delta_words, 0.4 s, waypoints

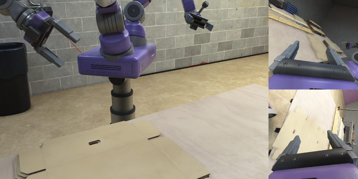R -207 148 733, 76 65 -9, 61 -75 -27, 94. L 314 128 1206, -2 7 -100, -93 -37 -1, 94. Camera 1267, -1 35 94, 100 2 0

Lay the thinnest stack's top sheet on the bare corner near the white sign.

R left 25 down 148 away 40 tipnear 6 ccw 1 tipright 18 L right 0
